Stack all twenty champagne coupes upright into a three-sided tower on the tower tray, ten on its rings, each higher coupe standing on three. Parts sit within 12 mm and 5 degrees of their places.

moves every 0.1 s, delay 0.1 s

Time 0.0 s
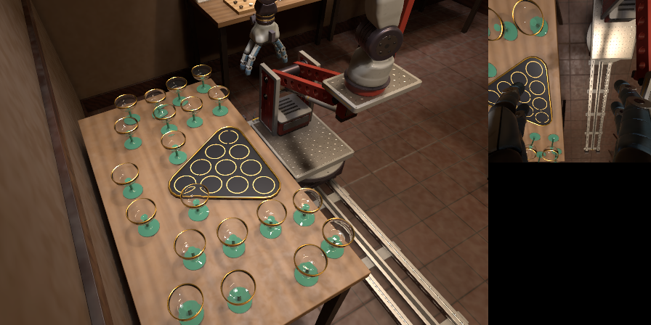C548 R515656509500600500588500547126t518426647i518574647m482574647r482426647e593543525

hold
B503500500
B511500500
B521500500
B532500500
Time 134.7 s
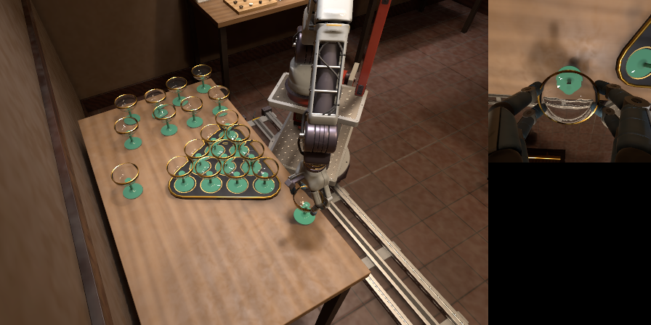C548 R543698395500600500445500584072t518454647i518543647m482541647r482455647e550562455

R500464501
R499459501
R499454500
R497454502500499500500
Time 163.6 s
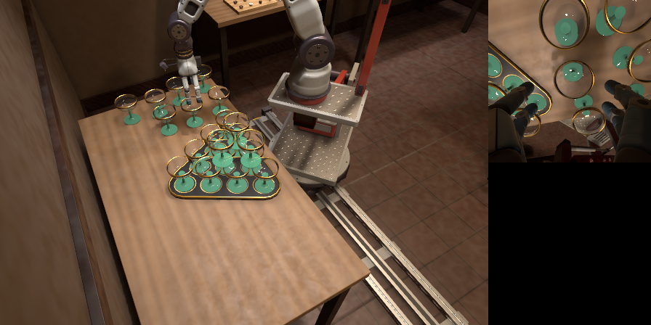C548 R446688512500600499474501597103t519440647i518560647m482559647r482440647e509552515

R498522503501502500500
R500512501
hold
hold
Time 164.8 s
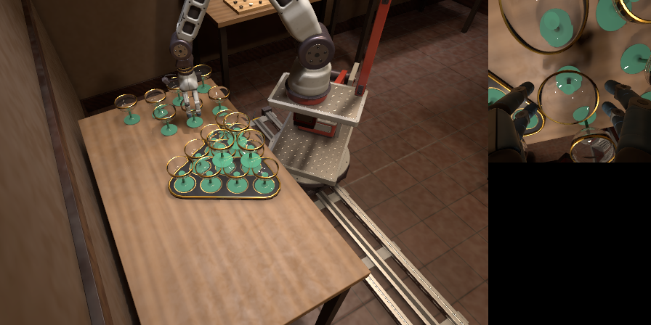C548 R445703513500600500477500597102t519441647i518559647m482559647r482440647e495561515

Rt500503500i500499500m500499500r500501500
Rt500507500i500496500m500496500r500505500
Rt500510500i500492500m500493500r500508500
Rt500510500i500490500m500490500r500510500
Ri500489500m500489500r500511500
Rt500504500i500489500m500489500r500511500
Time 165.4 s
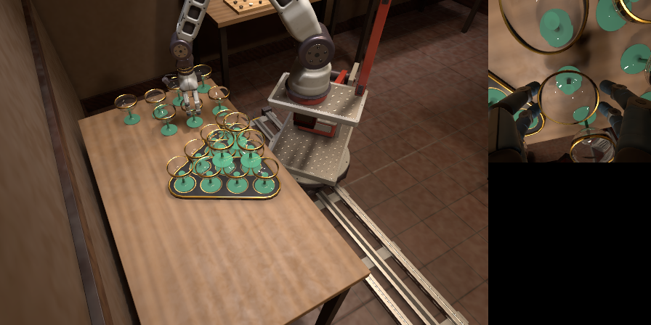C548 R445703513500600500477500597083t519452647i518551647m482551647r482449647e495561515

Rt500503500i500495500m500496500r500505500
Rt500505500i500500499m500496500r500499500
Rt500496500i500498500r500502500
Rt500499500i500491500m500492500r500509500
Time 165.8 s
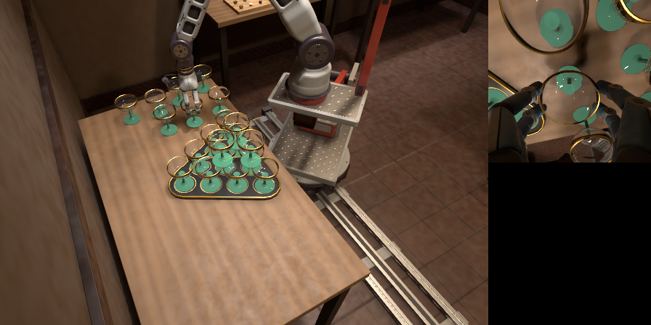C548 R445703513500600500477500597075t519454647i518546646m482544647r482454647e495561515

Rt500503500i500485499m500488499r500514499
Rt500507500i500485499m500486499r500516499
hold
R500500500
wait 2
R500493500
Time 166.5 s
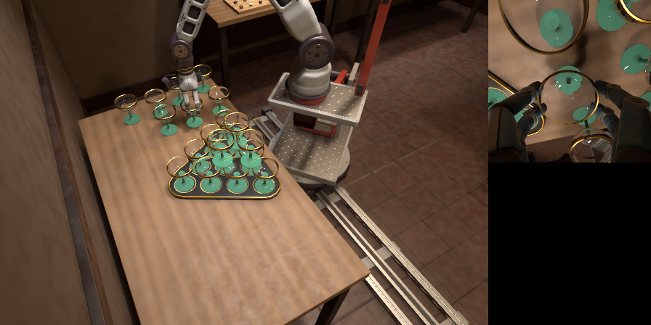C548 R445703513500600500477500597072t519454647i518543647m482540647r482455647e495561515

R500486500
R500477500
R499470499
R500460500
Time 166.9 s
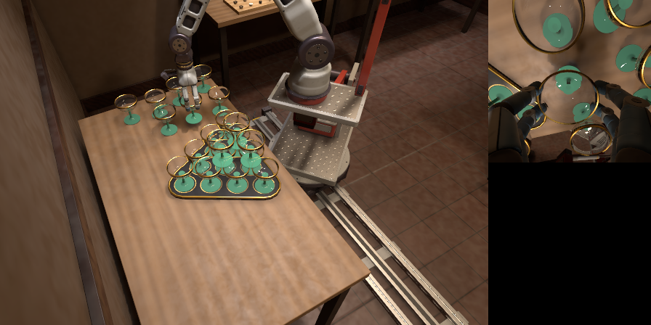C548 R445696513500600500477500597072t519454647i518542647m482540647r482455647e499558516

R500453500
R502449495500502500500
R504452487500505500500
R509465473500511500500
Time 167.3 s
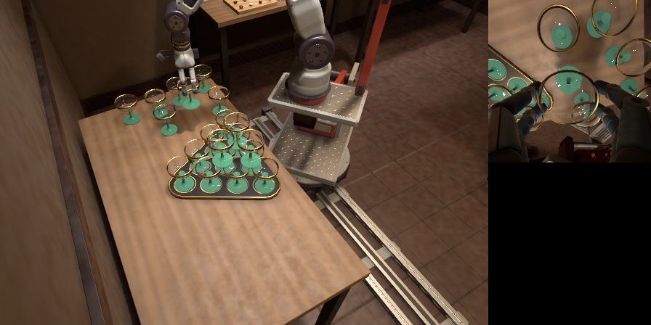C548 R445676512500600500479500598072t519454647i518542647m482540647r482455647e513550516

R513481461500516500500
R515493455500518499500
R516499455499519499500
R516501454499519500500
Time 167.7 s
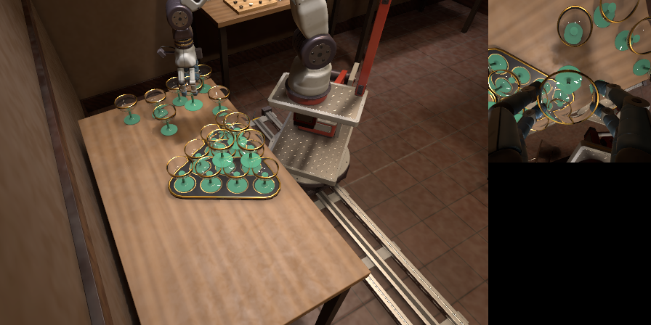C548 R451669495500600501502499600072t519454647i518542647m482540647r482455647e522547511

R516501454499519500500
R516501454500519500500
R515500454500519500500
R515500456499518500500
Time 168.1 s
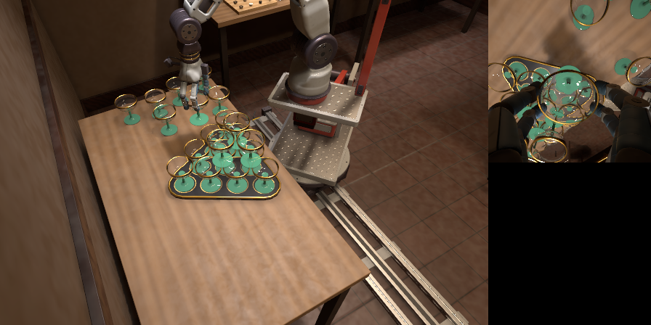C548 R458669476500600501530499595072t519454647i518542647m482540647r482455647e525546505

R514501460499517500500
R514505467499513500500
R513510475499509500500
R510512485499505499500
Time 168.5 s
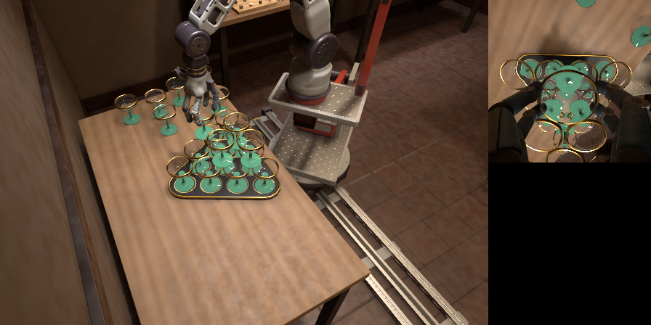C548 R465671459499600500551500586072t519454647i518542647m482540647r482455647e525547497

R507512492
R504507497500500500500
hold
hold
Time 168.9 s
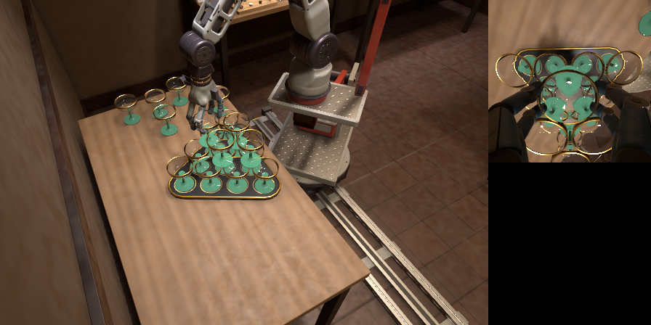C548 R466675456500600500553500585072t519454647i518542647m482540647r482455647e524548496

hold
R502501500
R503502499
R504503498
R503503499
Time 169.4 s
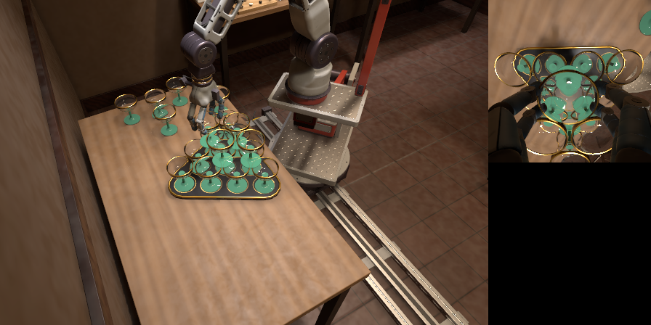C548 R468676456500600500553500585072t519454647i518542647m482540647r482455647e524548495

R501503500
R500502500
hold
hold
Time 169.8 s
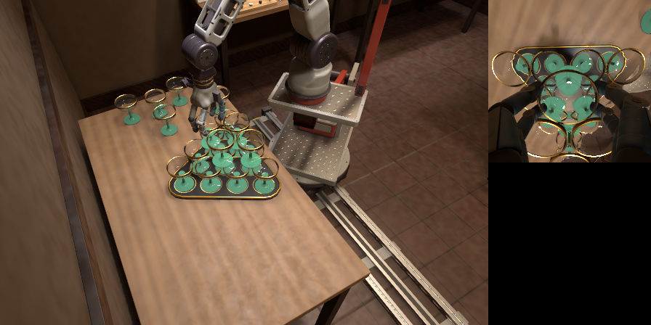C548 R468677456500600500553500585076t519452647i518544647m482541647r482453647e524549495

R500500500t500504500i500490499m500492499r500512499
Rt500501500i500497500m500497500r500504500
Rt500499500i500501500m500501500r500499500
hold
Rt500499500i500501500m500501500r500499500
Rt500499500m500501500
Rt500497500i500503500m500503500r500497500
Rt500493500i500508500m500508500r500493500
Rt500491500i500511500m500514500r500490500
Rt500490500i500512500m500515500r500489500
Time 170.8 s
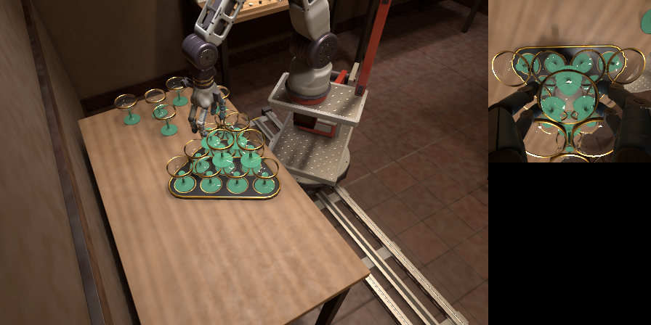C548 R468677456500600500553500585090t519445647i518552647m482549647r482446647e524549495

Rr500493500
Rt499498499m500505499
hold
Ri500501500
hold
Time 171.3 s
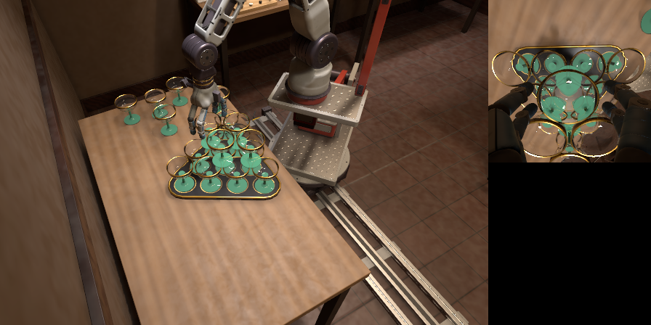C548 R468677456500600500553500585103t518440646i518559647m482560647r482440647e524549495

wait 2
R500490500
R500480500
R499473501
R496474504
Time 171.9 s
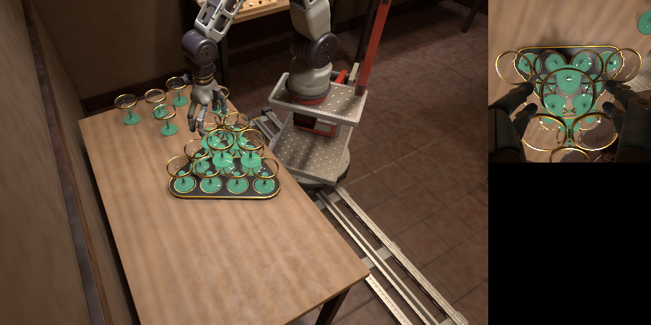C548 R468672456500600500553500585103t518440646i518560647m482560647r482440647e526547496

R485485515
R473498526
R466507533
R464510536
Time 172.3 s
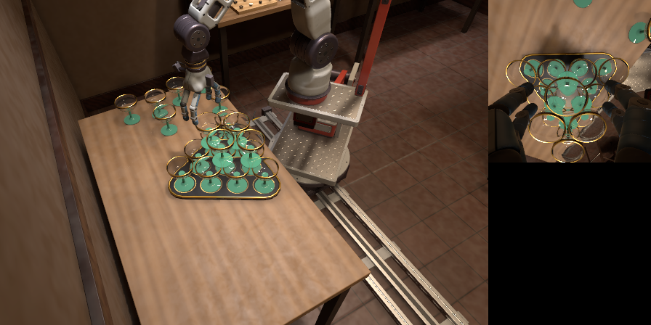C548 R462666462500600500553500585103t518440646i518560647m482560646r482440647e527546500

R462512537
R462512537
R463512536
R463513536
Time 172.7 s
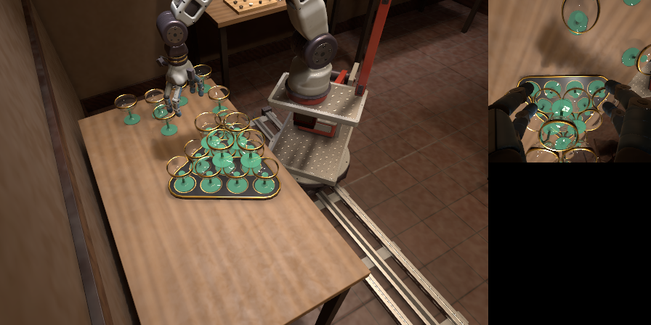C548 R446671478500600500553500585103t518440646i518560647m482560646r482440647e516550503

R463513536
R464514535
R468519531
R473526526
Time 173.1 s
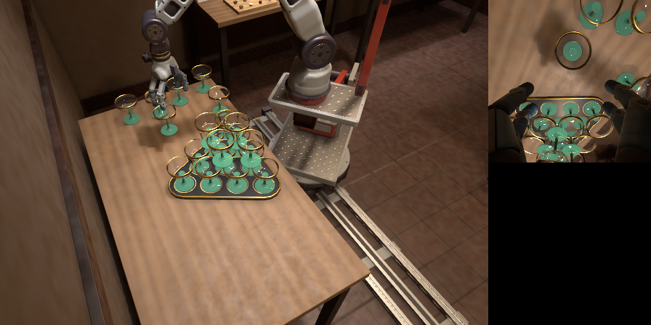C548 R430676493500600500553500585103t518440646i518560647m482560647r482440647e503556508

R480532518
R486534511
R493531506
R497524503
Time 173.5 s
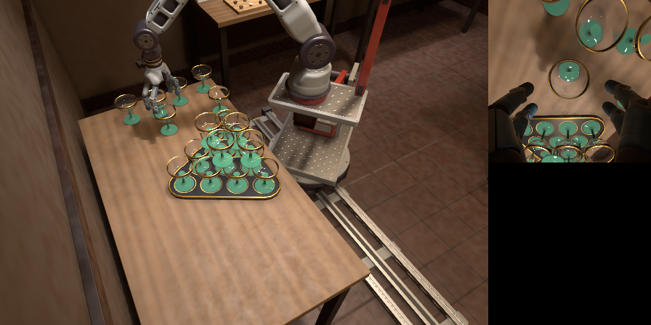C548 R420691502500600500553500585103t518440646i518560647m482560646r482440647e489566510

R499513500
hold
hold
hold
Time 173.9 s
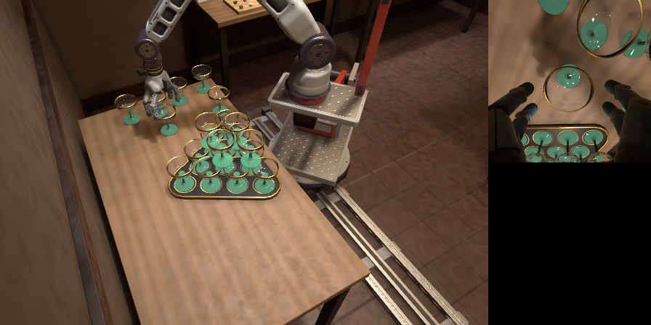C548 R420695502500600500553500585103t518440646i518560647m482560646r482440647e488567510

R501508500
R501516500
R500519500
R500515500
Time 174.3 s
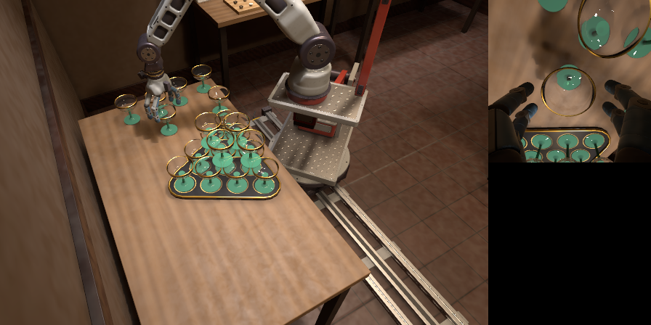C548 R420701502500600500553500585103t518440646i518560647m482560646r482440647e485570510

R500509500
hold
hold
Rt500502500i500499499m500498500r500501499
Rt500506500i500496499m500494500r500504499
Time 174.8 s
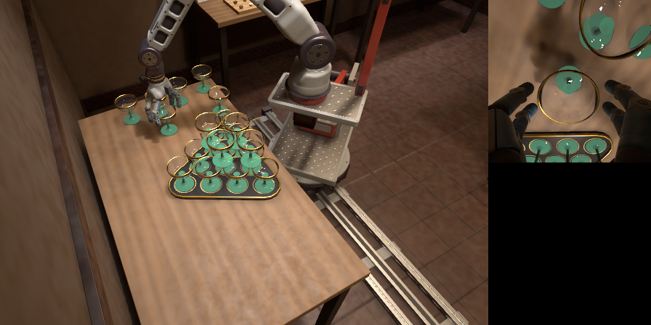C548 R420703502500600500553500585102t518441646i518559647m482559646r482440647e484571509

Rt500509500i500493500m500491500r500507500
Rt500510500i500491500m500490500r500509500
Rt500508500i500489500m500489500r500511500
Rt500505500i500488500m500489500r500511500
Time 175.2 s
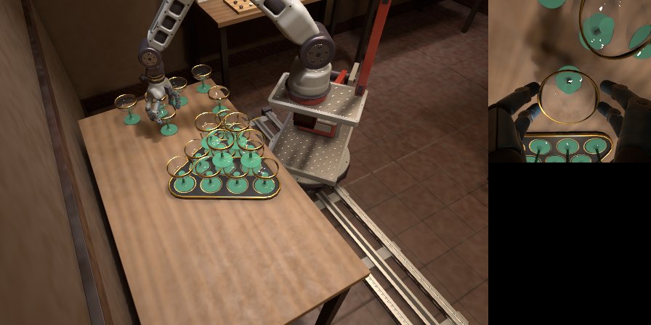C548 R420703502500600500553500585081t518452646i518549646m482548646r482450646e484571509

Rt500504500i500494500m500495500r500505500
Rt500493500i500495500m500496500r500505500
Rt500497501i500496500m500496500r500505500
Rt500502501i500490500m500490500r500510500
Rt500509500i500485499m500485499r500516499
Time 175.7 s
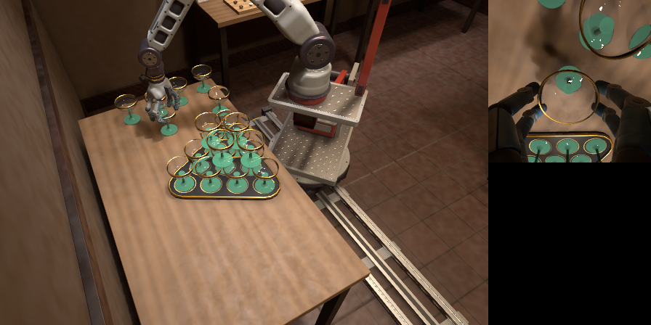C548 R420703502500600500553500585075t518451647i518542646m482542647r482455646e484571509

hold
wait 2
R500493500
R500485501
R500476501
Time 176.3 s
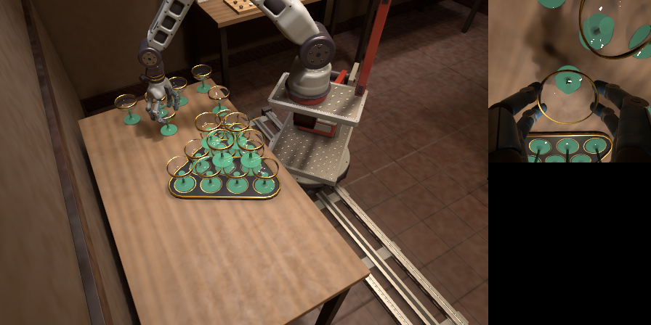C548 R420701502500600500553500585072t518453647i518541647m482540647r482455646e485569510

R499469500
R499460500
R500454499
R502451494500497500500
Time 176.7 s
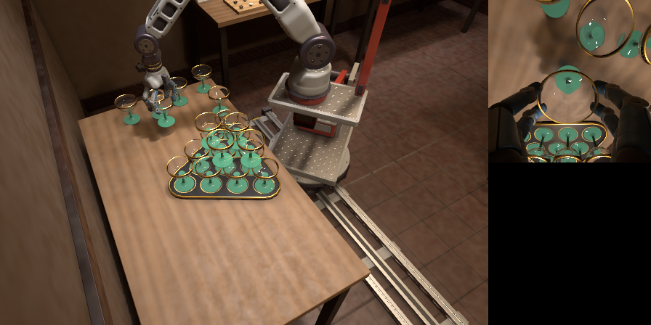C548 R420689502500600500553500585072t518453647i518541647m482540647r482455646e491564510

R505452487500494500500
R508464475500489500500
R511479464500484499500
R513492458500481499500
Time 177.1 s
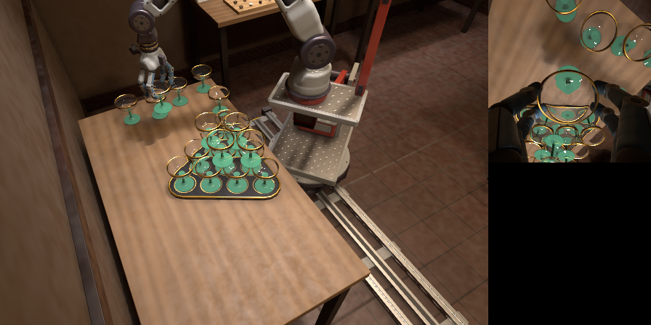C548 R422670496499600500545500589072t518453647i518541647m482540647r482455646e501557509

R514497458500481500500
R514501458500481500500
R514501458500481500500
R514500458499481499500
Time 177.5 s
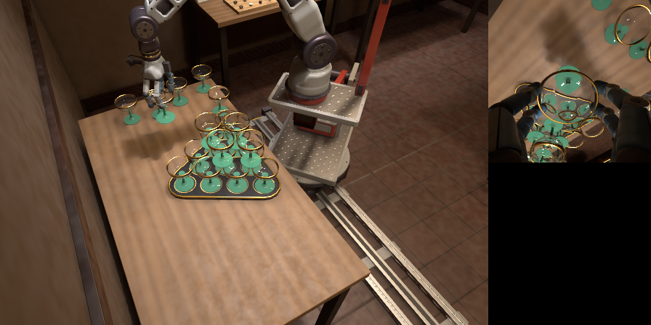C548 R428668476500600501515500599072t518453647i518541647m482540647r482455646e505556500

R513500458499481499500
R513500458500481500500
R514500457500481500500
R518499457499481500500
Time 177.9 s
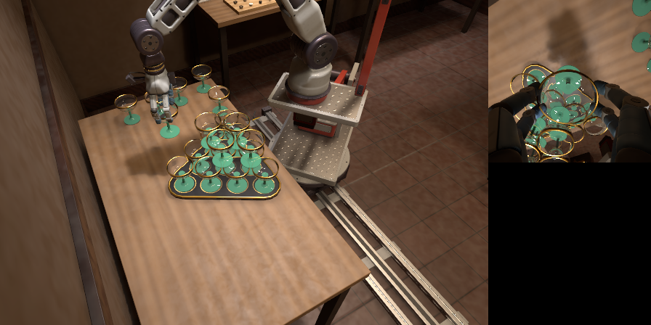C548 R433668460500600501490499599072t518453647i518541647m482540647r482455646e507557494

R522500457499482500500
R528501461499484500500
R531503466500486500500
R529506476500489500500
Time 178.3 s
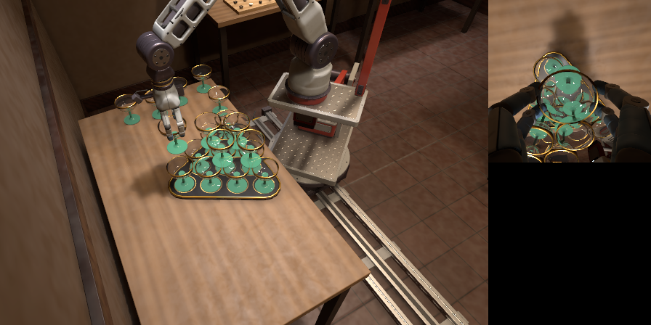C548 R445669441500600500461500592072t518453647i518541647m482540647r482455646e512556485

R524511485500492500500
R515512495
R509511500
R503506502
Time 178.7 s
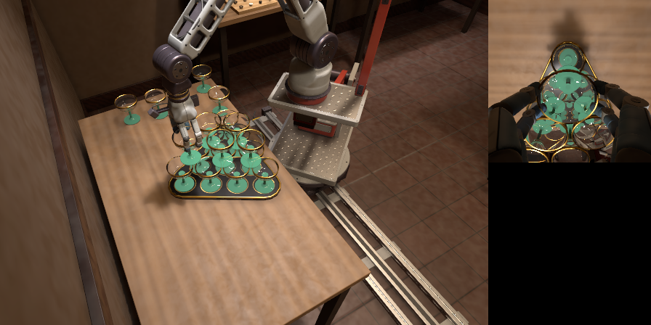C548 R453673435499600501453499588072t518453647i518541647m482540647r482455646e514556483

R502502501
hold
hold
R501501501
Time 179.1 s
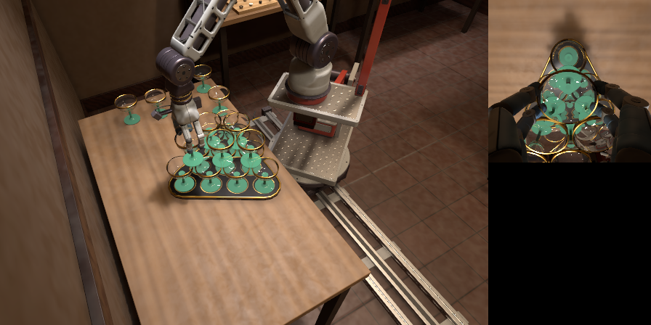C548 R454674436500600500453500588072t518453647i518541647m482540647r482455646e514556483

R502503502
R502503502
R502503502
R502503502
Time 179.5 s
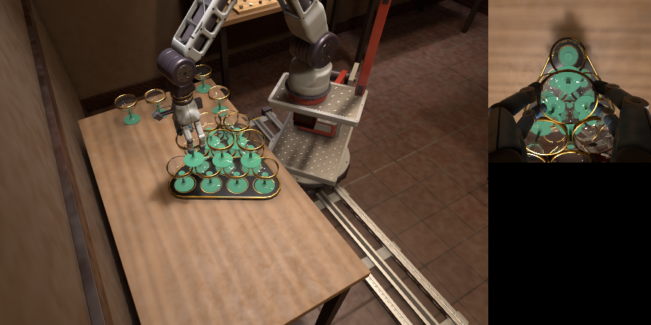C548 R455675436500600500453500588072t518453647i518541647m482540647r482455646e514556483

R501502501
R500501500
hold
hold
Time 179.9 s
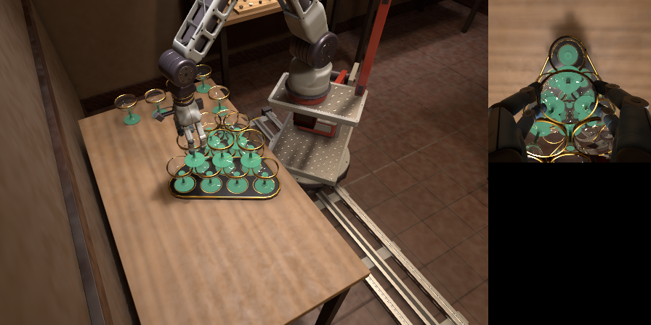C548 R455677437500600500453500588072t518453647i518541647m482540647r482455646e514556483

R500500500t500504500i500490499m500491499r500512499
Rt500501500i500497500m500497500r500504500
Rt500499500i500501500m500501500r500499500
hold
Rt500499500i500501500m500501500r500499500
Rt500499500
Rt500497500i500503500m500503500r500497500
Rt500494500i500508500m500508500r500494500
Rt500491500i500512500m500513500r500491500
Rt500490500i500513500m500514500r500490500
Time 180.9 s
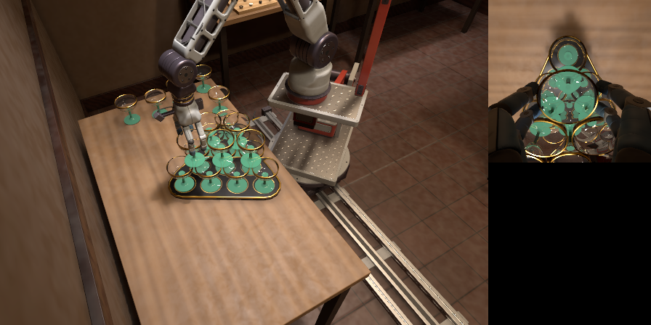C548 R455676437500600500453500588089t518445647i518550647m482550647r482447647e514556483

Ri500510500m500510500
Rt500498500
Rt500501500
hold
hold
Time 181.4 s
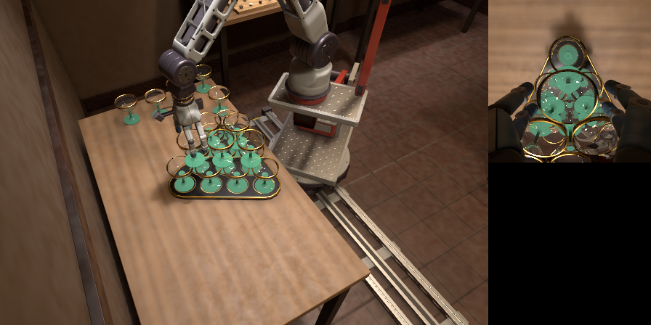C548 R455676437500600500453500588104t518440647i518560647m482559647r482440647e514556483

hold
R500491500
R500481500
R499474501
R496475504
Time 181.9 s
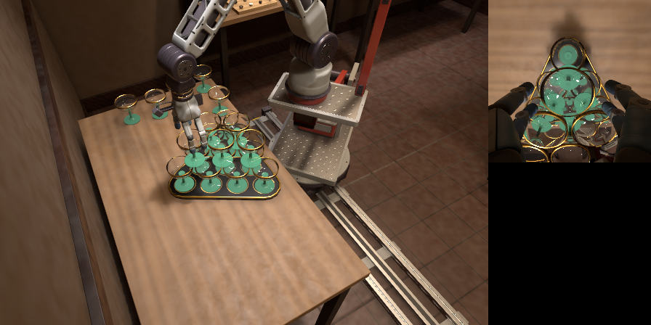C548 R455671437500600500453500588104t518440647i518560647m482559647r482440647e516555484

R486482515500499500500
R475493527500498499500
R469502535500497499500
R466506537500497500500
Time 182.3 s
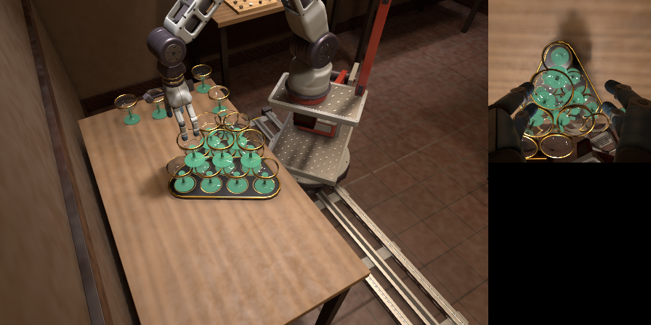C548 R448665445500600500451500587104t518440647i518560647m482559647r482440647e516553489

R465508538500497501500
R464508538500497500500
R464508538500497500500
R465509538
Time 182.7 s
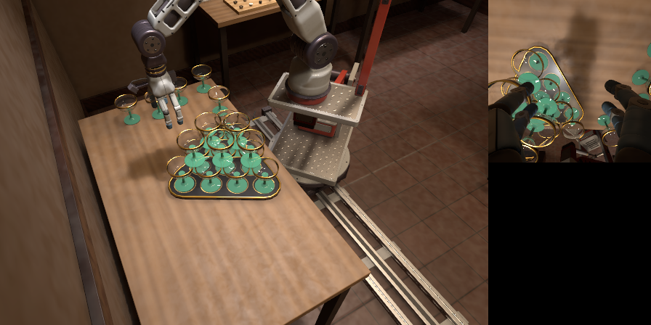C548 R431669463501600499447501585104t518440647i518560647m482559647r482440647e505557495

R465508538501498501500
R465508537501497501500
R465508538500497500500
R465509538500497500500
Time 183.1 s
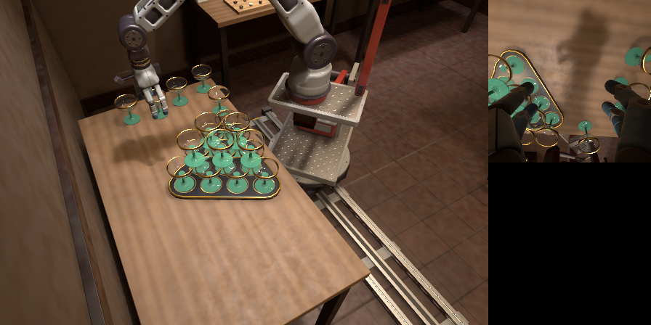C548 R416672479501600500444501583104t518440647i518560647m482559647r482440647e495563501

R465509538500497501500
R465509538500497501500
R464509539501498500500
R464509538501498500500
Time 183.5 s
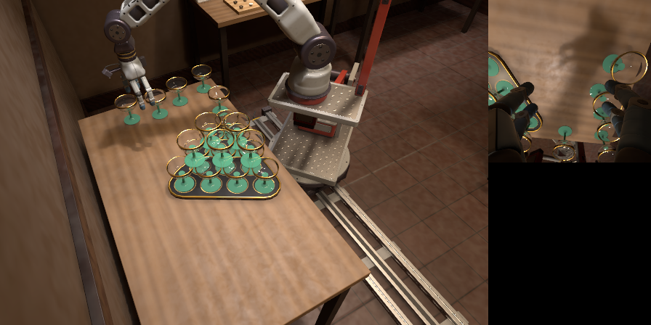C548 R402676493500600499440501580104t518440647i518560647m482559647r482440647e487568506

R465509538500497501500
R466510538500497501500
R467513536500497500500
R470518532
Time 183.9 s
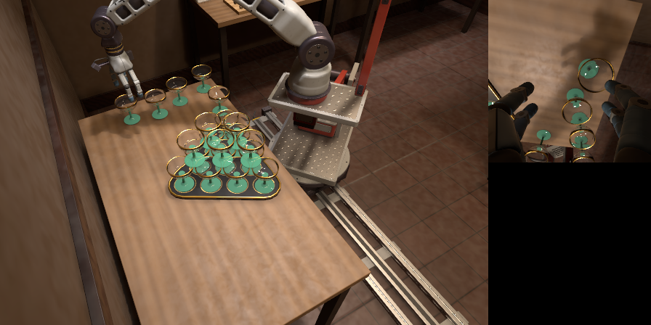C548 R387680510500600500437501578104t518440647i518560647m482559647r482440647e476579513

R478526525501499501500
R486531516501499501500
R492529508500499501500
R497523504
